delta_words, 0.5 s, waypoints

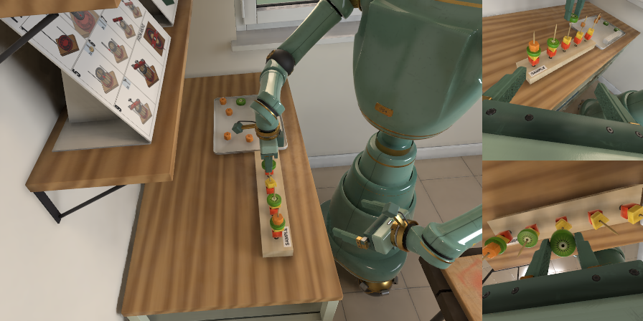R 32 773 730, 0 100 0, -4 0 100, 38. L 232 747 502, -61 45 65, 73 0 68, 110. Camera 1719, -5 72 69, 100 6 0

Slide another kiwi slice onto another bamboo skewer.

R right 2 down 12 tipaway 0 close 1 L right 1 near 1 tipaway 0
